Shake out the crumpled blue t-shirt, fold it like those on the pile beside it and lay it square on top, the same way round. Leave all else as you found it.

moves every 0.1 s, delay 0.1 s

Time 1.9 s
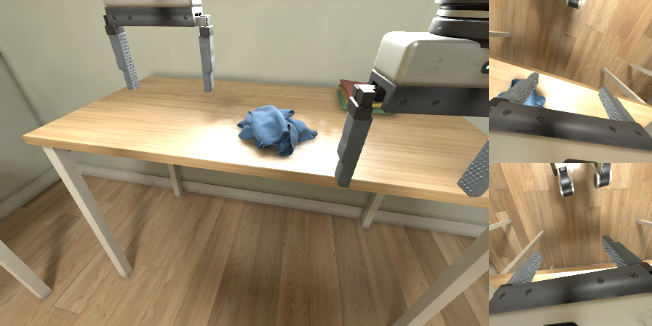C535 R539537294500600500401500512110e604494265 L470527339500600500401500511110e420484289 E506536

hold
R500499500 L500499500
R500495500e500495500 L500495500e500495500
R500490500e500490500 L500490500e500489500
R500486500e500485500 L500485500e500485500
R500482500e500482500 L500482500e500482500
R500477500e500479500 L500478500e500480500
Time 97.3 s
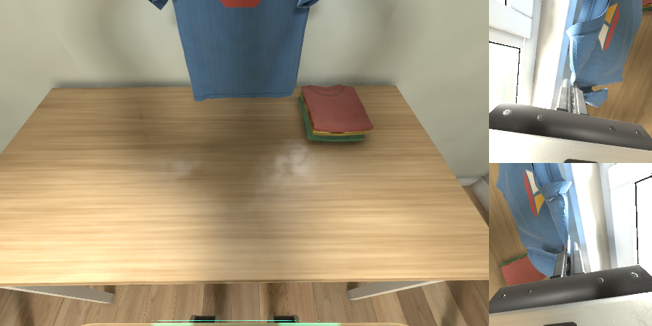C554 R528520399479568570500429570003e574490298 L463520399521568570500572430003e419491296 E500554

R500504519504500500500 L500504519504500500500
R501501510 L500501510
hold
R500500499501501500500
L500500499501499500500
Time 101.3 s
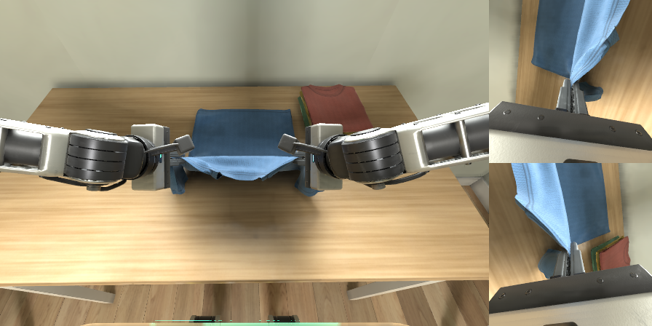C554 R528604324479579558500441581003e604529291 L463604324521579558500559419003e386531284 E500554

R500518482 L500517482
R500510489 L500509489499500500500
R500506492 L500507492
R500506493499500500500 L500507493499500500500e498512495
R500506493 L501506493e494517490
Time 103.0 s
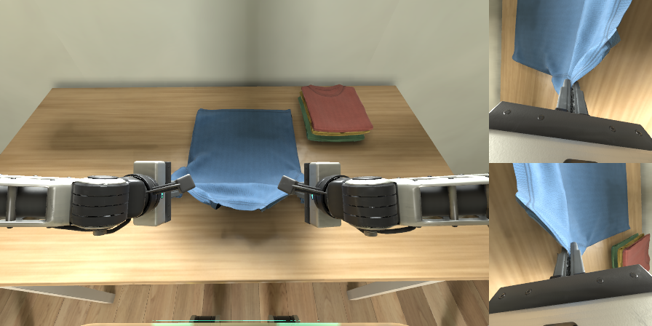C554 R528613314478581555500444583003e610553278 L463612315521580556500557418003e383548274 E500554

hold
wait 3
R498503495498501500500 L499504495497500500500
R497508490496501500500 L498508489495500500500
R496512484493500500500 L496513482492500500500
R496514479491500500500 L495516478490500501500
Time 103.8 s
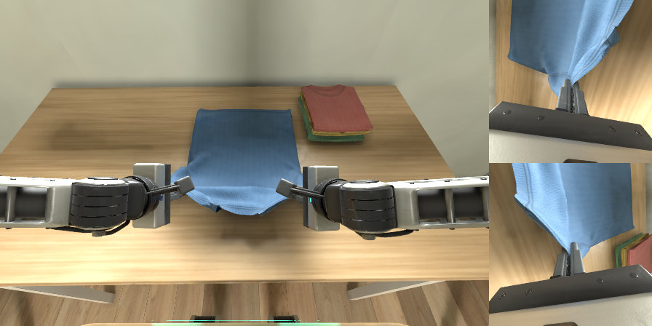C554 R527614312479582553500446584003e609554278 L462614313521582553500554416003e382548274 E500554

R495515477490500499500 L495516476489500501500
R495515476490500499500 L495515475490500500500
R495514476491500500500 L495515474491500500500
R495513475492500500500 L496514474492500500500
R495513475492500500500e495507501 L496513474492500500500
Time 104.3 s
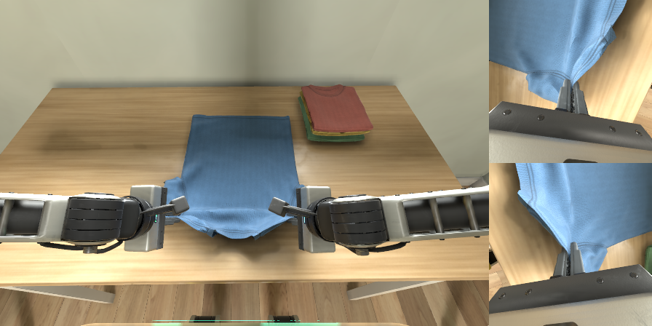C554 R524623298479591536500463593003e606559278 L460623298521591535500536407003e380549270 E500554

R496512475493500500500e495507501 L495512475493500500500
R497509480494500500500 L496510479494500500500
R497506485495500500500 L498506485496500500500
R499504492 L499503492497500500500
R500502497
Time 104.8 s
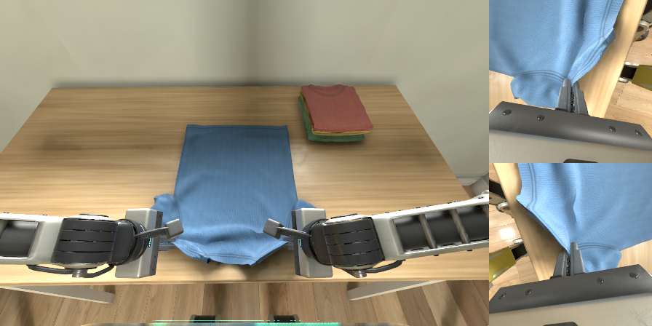C554 R522628288479594526500473596003e604562278 L458628288521594526500526404003e379550267 E500554

hold
hold
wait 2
R500499501 L500501501
hold
hold
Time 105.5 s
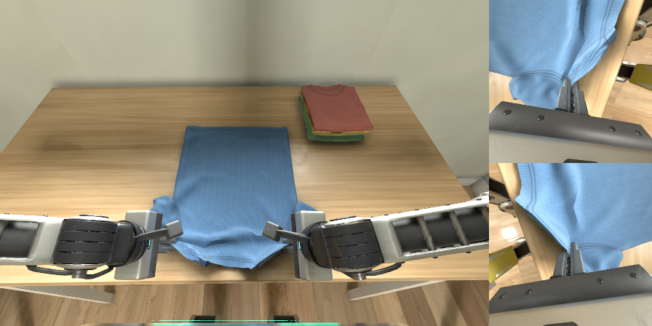C554 R522628287479594525500474597003e604562278 L458628287521595524500525403003e379550267 E500554

hold
hold
R500500500500500500521 L500500500501500500521
hold
hold
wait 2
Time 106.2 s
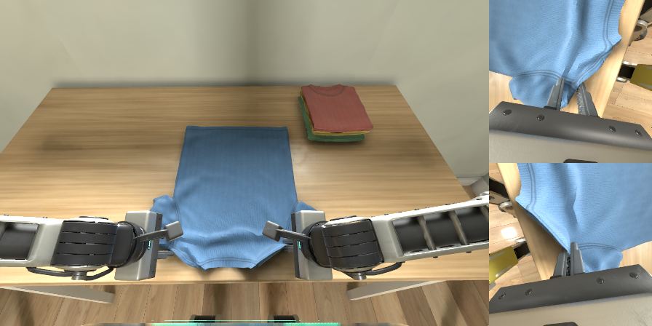C554 R522628287479594526500474597014e604562278 L458628287521594525500526403024e379550267 E500554

hold
hold
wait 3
R501493497500500500504 L499493497500500500503
R502486493500500500510 L498485494500500500510e496490498
R504479492 L496480493499500500500
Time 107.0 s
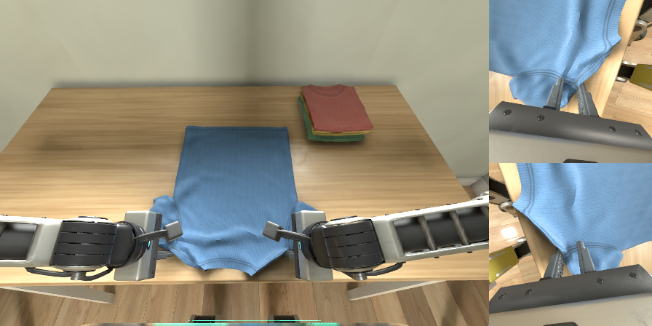C554 R522626286479594525500474597034e605561278 L457626286521594525500526403034e378548266 E500554

R505477493 L496485495
R504485496 L499493498
hold
hold
hold
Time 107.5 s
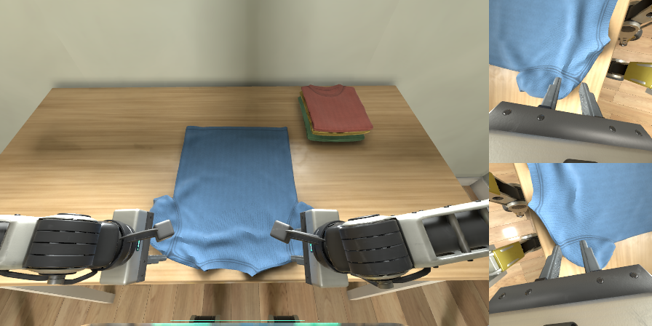C554 R524618284479594526500474597034e607559278 L456621285521595524500525403034e377546265 E500554

R499498501500498500500 L497498507501503501500
R499496503500495499500 L494494516501507503500
R499494505499492498500 L492491525502511505500
R498492507499489498500 L491489530502513506500
R497492507500488498500 L491488533502514507500
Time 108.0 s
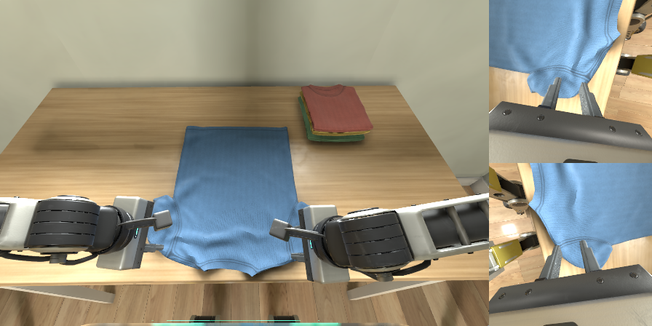C554 R524616285479595523491475596034e607556280 L454618293519595524486527405034e377541267 E500554

R496492506500488498500 L492489533503515507500
R495492506500489498500 L492490533503515507500
R494493506500489497500 L493491533503515506500
R494495506499488497500 L494492532502515506500e506491513
R494495506499488498500 L495494531502515507500e508491516
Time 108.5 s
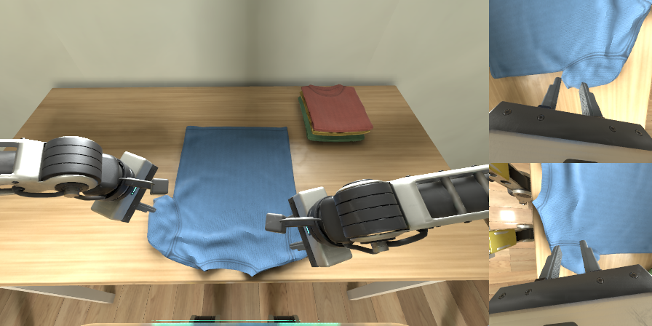C554 R521613289479596519470475592034e605552284 L450613309514596524460528413034e378537271 E500554

R493496505500489498500e492491512 L497496531503515507500e509493516
R492497504500488498500 L497497531503514507500e510495516
R490497504500487498500 L498499531503514507500e511497516
R487498504500486499500 L500500530502515506500e513497517
R483498504500485499500 L501500530501515506500
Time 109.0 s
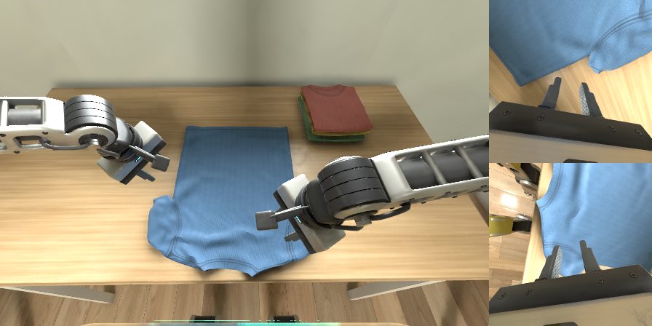C554 R516610292479597512446478581034e599548292 L448611328508596526431524431034e385533282 E500554

R479498504500484499500 L502500530502515507500
R474498504501484499500 L503500530502515506500
R471499503501484499500 L503501530502515506500
R469499503500484499500 L504501529502515506500
R467499503500485499500 L504501528502515506500
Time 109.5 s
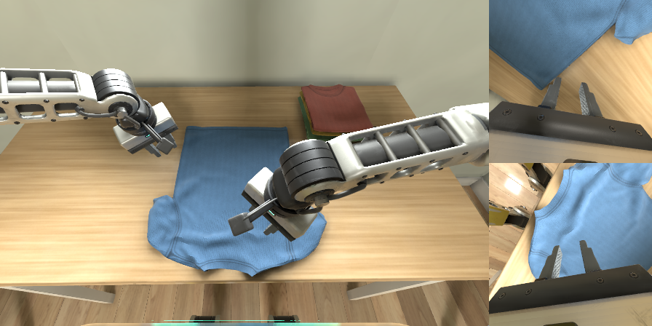C554 R504610293478597507426479563034e587547300 L449611343504596526414517452034e392533290 E500554

R466499502500485499500 L504501527502515506500
R465499502500484499500 L504501526502515507500
R464500502501485499500 L503501524501514506500
R464500502501486500507 L503502523501512505503
R463502502502487500500 L503505521501509503500
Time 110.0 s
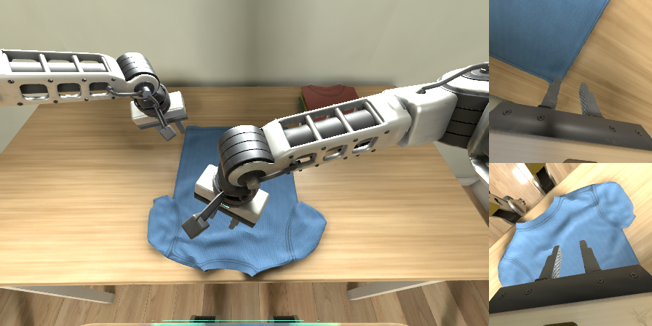C554 R483610295480598501409481536035e563546307 L451612359500596528402506481034e403533298 E500554

R461505502502488500505 L503507520501507502503
R458509502502488500500 L503510519501506502500
R456511502503488501506 L503512518500505502500
R454512501503489501500 L503513517500505502500
R454513501503489500503 L503514516500505502504
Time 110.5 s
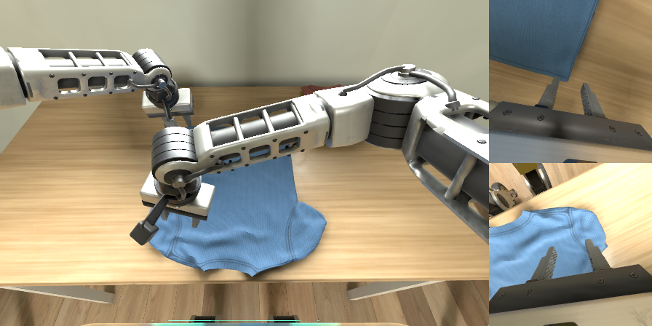C554 R463613296480598500403480515052e545548307 L453616369500596529400502493040e410537302 E500554

R461511501502491500500 L502512512501504501500
R472508500502494501500 L502509508501503500500
R486505500501497501500 L501504504
R496501501 L501501501500501501500
R500500501
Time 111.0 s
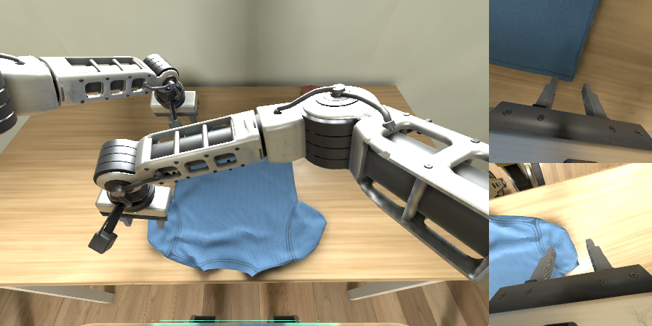C554 R445618296480598500402480500055e527550301 L454622375500596529400500500044e417541304 E500554

R500500500 L500500500500500500500
L499501500500500500494
L499507501
L500513502500500500495
L500515503
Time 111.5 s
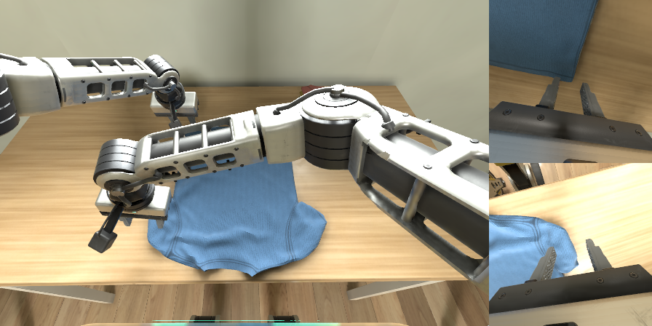C554 R445618296479598500402479500055e527550301 L454623375500596529400500500038e417542304 E500554

L500513503
L500508501
hold
L500500500
hold
hold
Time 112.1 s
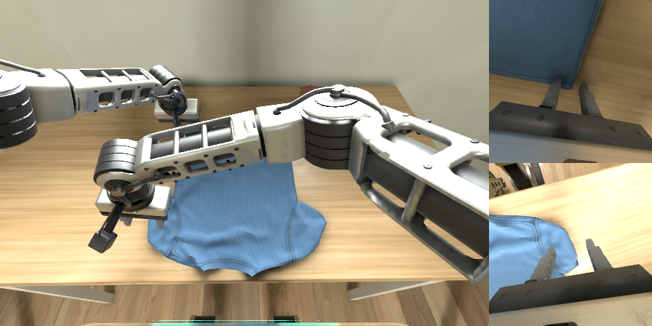C554 R445618296479598500402479500055e527550301 L454629376500596529400500500033e420545304 E500554

hold
L500502500
L500504500
L500504500
L500504500
L500506500
L500500500
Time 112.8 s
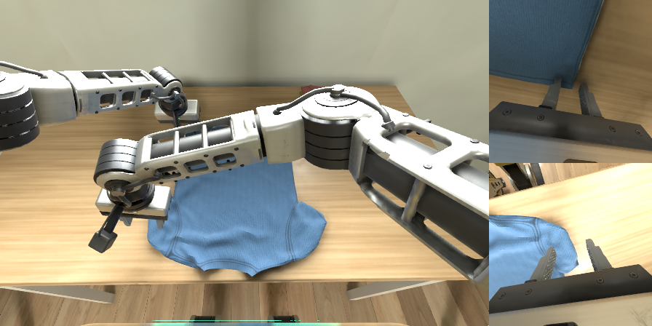C554 R445618296479598500402479500055e527550301 L454629377500596529400500500033e420546305 E500554

hold
hold
hold
hold
hold
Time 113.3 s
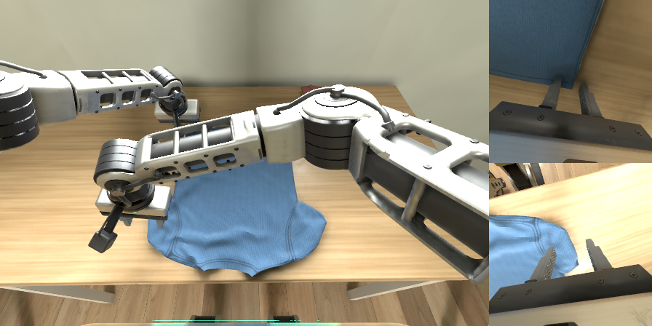C554 R445618296479598500402479500055e527550301 L454629376500596529400500500033e420546304 E500554

L500501500
L500502500
hold
L500503500
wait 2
L500503500500499500494
hold
L501503500499500500493
hold
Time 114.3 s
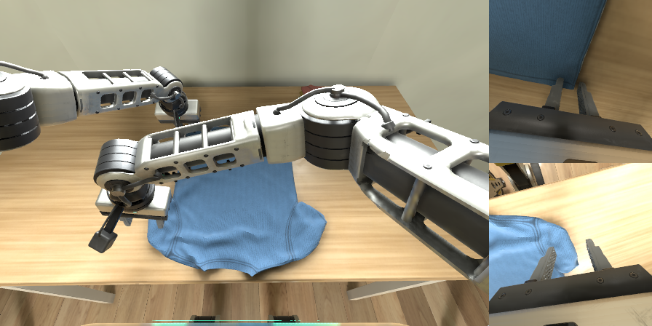C554 R445618296479598500402479500055e527550301 L454629377500596529400501500020e421546305 E500554

L501503500500500500493
L502503500
L501504500500500501495
L502504500
L501504499500500500495
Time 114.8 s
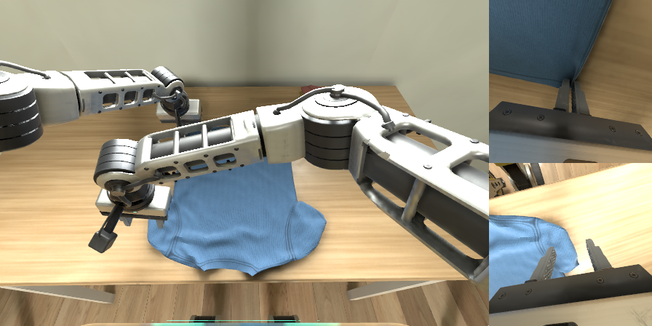C554 R445618296479598500402479500055e527550301 L455629377500596529400500500006e422546305 E500554

L502504499
L502504499
hold
hold
L501504500499500500500
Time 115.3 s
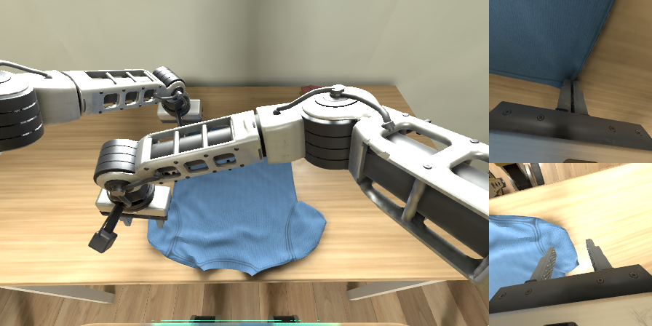C554 R445618296479598500402479500055e527550301 L456629377500595530400500500002e422546305 E500554

hold
hold
R500508501500500500492
R500516502500500499484
R500518503
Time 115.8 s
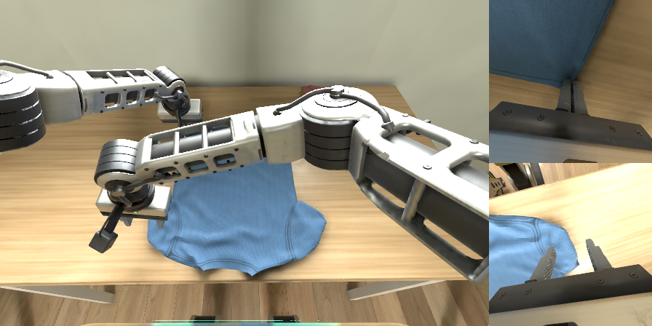C554 R445621297480598500402480501039e526552301 L456629377500596529400500500002e422546305 E500554

R499516503500499499500
R500510502
R500504500
hold
hold
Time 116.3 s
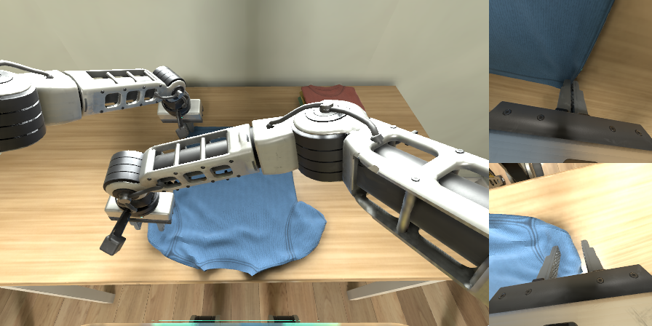C554 R445626297481598500402481500039e525554299 L456629377500596529400500500002e422546305 E500554

hold
hold
R500500501
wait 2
R500501501
R500503501
R500505501
R500505500
R500505500
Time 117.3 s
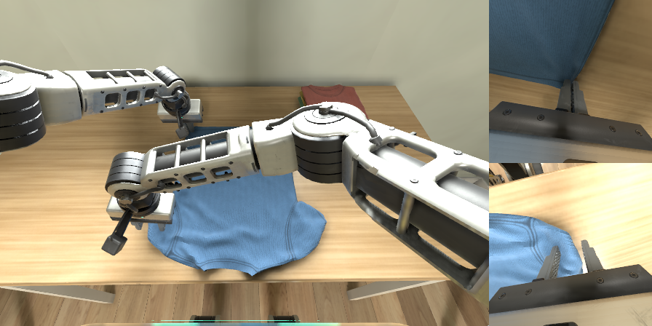C554 R445628298481598500402481500039e525555299 L456629377500596529400500500002e422546305 E500554

R500505500
R500505500
R500505500
R500500500 L500501500
hold
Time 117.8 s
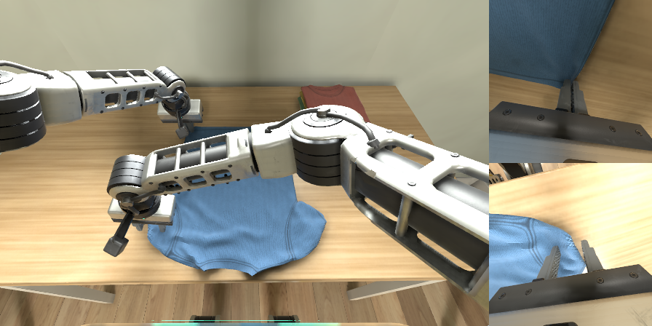C554 R445628297481598500402481499039e525555299 L456629377500596529400500500002e422546305 E500554

L500501501
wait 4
R500502500 L500501500
hold
R499503500
R499503500500501500493
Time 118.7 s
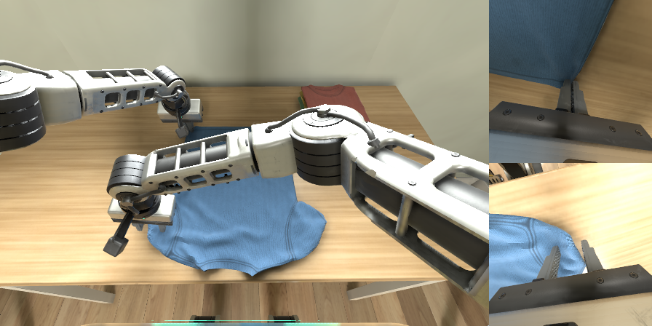C554 R445629297481598500402481500039e524555298 L456629377500596529400500500002e422546305 E500554

R500503500
R501502500500500501492
R502502500
R502502500499500500492
R502503500
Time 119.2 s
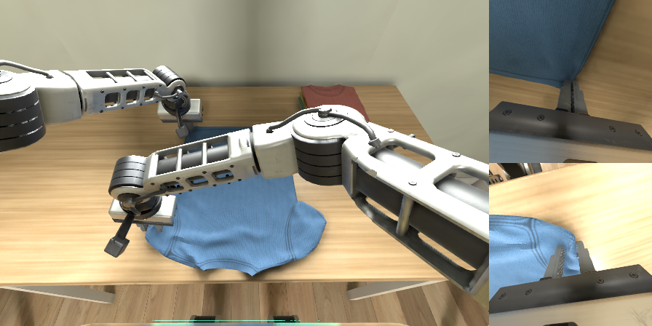C554 R445629297481598500402481500016e525555299 L456629377500596529400500500002e422546305 E500554

R501503500500500500493
R502503500
R502503500500500500492
R502503500
R502503500
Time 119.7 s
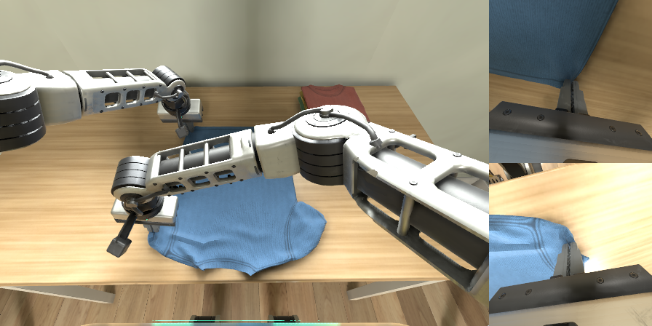C554 R446629297481598500402481500002e526555299 L456629377500596529400500500002e422546305 E500554

R502503500
hold
R502502500
hold
hold
hold
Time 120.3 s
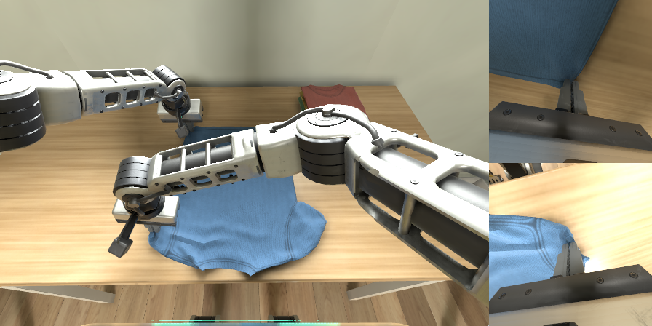C554 R446629297480598500402480500002e526555299 L456629377500596529400500500002e422546305 E500554

hold
R502497500 L500498500
R504490500 L501495500
R506482500500499500500 L503491500
R508477500 L505489499
R510478500500500501500 L505489500
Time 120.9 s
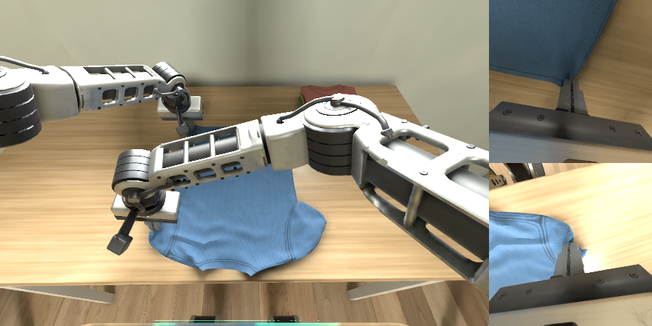C554 R449622297480598500402480500002e530552302 L457626377500596529400500500002e421544305 E500554

R511482500 L506490500
R513485500500500501500 L508491500501500501500
R515487500 L508492500
R517488500499500502500 L510493500501500500500
R519490500499500502500 L512493500
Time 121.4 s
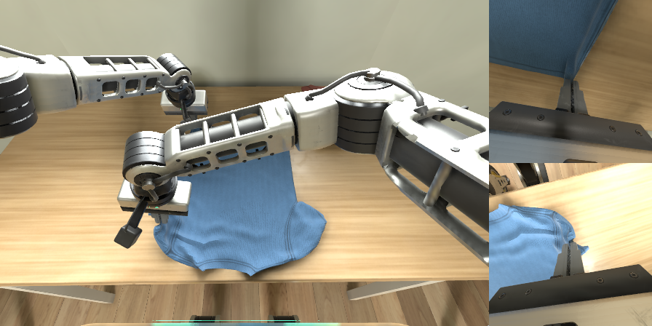C554 R457614297478598500402478500002e539547306 L461621377500595530400500499002e422541306 E500554

R522492500500500502500 L513494500501500500500
R524493500500500502500 L514495500502500500500
R520496500 L511497500
R515498500500499501500 L508497500
R508500500 L504499500
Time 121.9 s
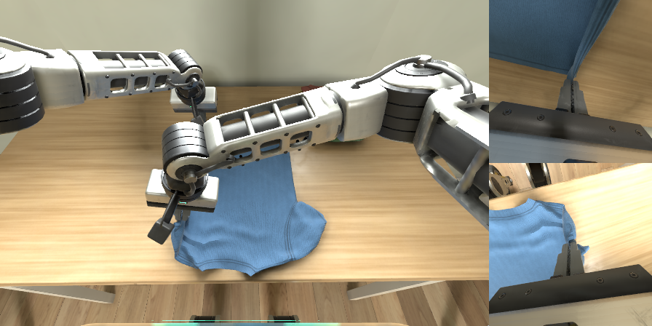C554 R467611297475597500403475500002e550545308 L467619376500595532400500500002e424540307 E500554

R502500500500500500500 L502500500
hold
hold
hold
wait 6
R505501500500500501500 L503500500501500500500
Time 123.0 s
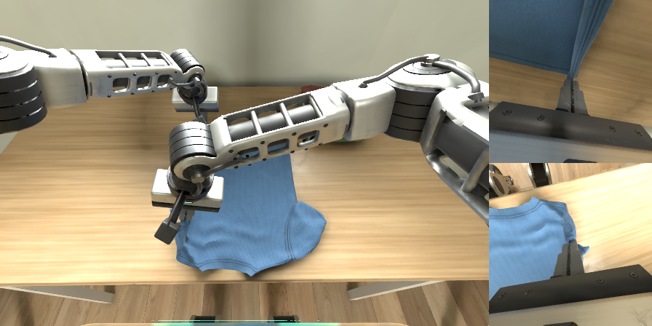C554 R468611297475597500403475499002e552545308 L468619376500595532400500500002e425540307 E500554

R511501500500500502500 L506500500
R518503500500500503500 L510501500501501500500
R521505500500500503500 L512502500502501500500
R521507500500501503500 L513503500502500500500
R519508500500501503500 L512504500
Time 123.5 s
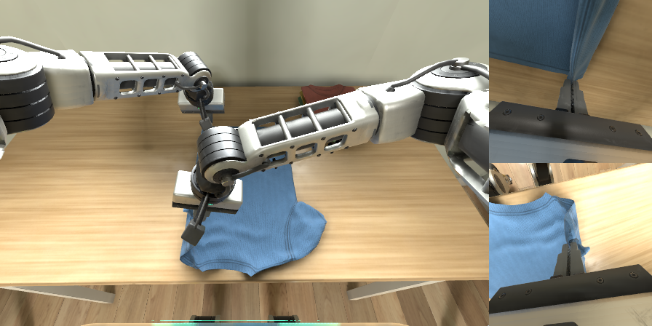C554 R477613297470595500405470500002e564546307 L473619376500594535400500500002e428541308 E500554

R518509500500500504500 L510505500501500500500
R516510500500500504500 L510506500502500500500
R515512500500500504500 L509507501502500500500
R514515500500500504500 L509508500
R512517500500500504500 L508510500501500500500
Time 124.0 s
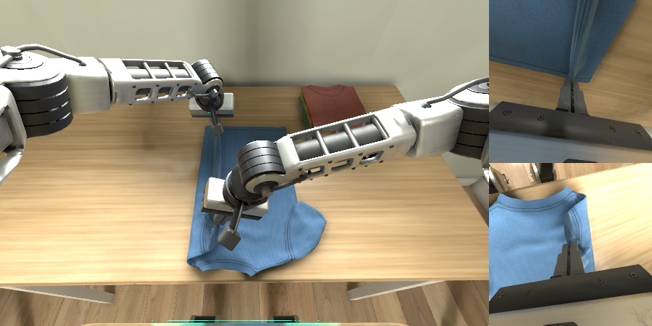C554 R485618297463593500407463500002e574549304 L478622377500593537400500500002e432543308 E500554

R511518500500500504500 L507511500
R508516501500500503500 L506510500
R505512500500500503500 L504507500
R503507500
L500501500
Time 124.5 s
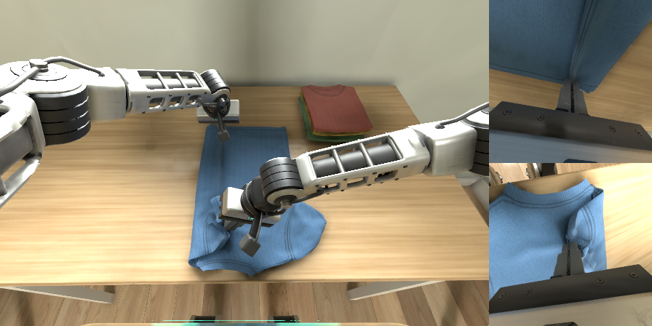C554 R490626297458591500409458500002e582554300 L481627377500593538400500500002e437546308 E500554

hold
hold
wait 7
R501500500 L503501500
R502500500 L505501500
R504500500 L507501499
